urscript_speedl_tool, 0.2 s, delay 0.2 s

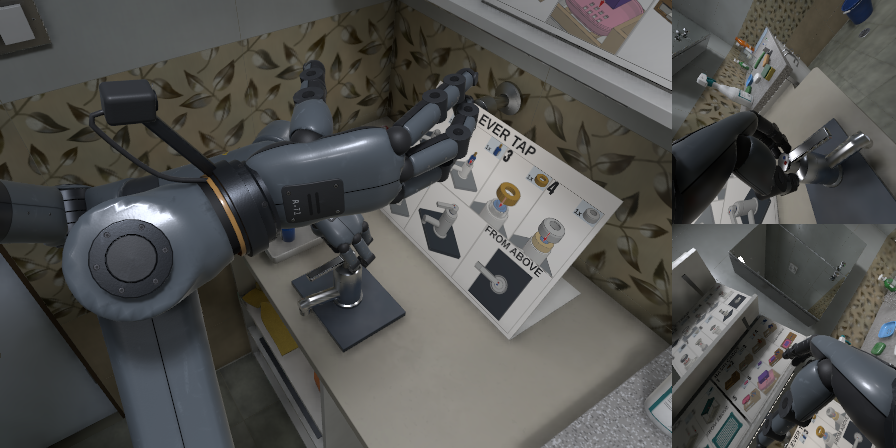R 37 200 344, 33 -7 94, 94 -2 -33, 96, tips 17 -13 122, 29 106 124, 6 107 125, -18 107 121. L 16 646 557, 23 95 19, -68 1 73, 32, tips 17 -22 124, 26 -69 125, 6 -70 124, -13 -40 67. Camera 780, 0 72 70, 100 0 0

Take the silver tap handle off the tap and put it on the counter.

speedl(in_tool([0.000, 0.000, 0.000, 0.00, 0.00, 0.00]), a=5) # right
rq_move(0) # right
set_thumb([0.000, 0.000, 0.000]) # right
set_index([0.000, 0.000, 0.000]) # right
set_middle([0.000, 0.000, 0.000]) # right
set_ring([0.000, 0.000, 0.000]) # right
speedl(in_tool([0.000, 0.000, 0.000, 0.00, 0.00, 0.00]), a=5) # left
rq_move(200) # left
set_thumb([0.000, 0.001, 0.001]) # left
set_index([-0.001, -0.010, -0.004]) # left
set_middle([0.000, 0.019, 0.001]) # left
set_ring([0.000, 0.000, 0.000]) # left
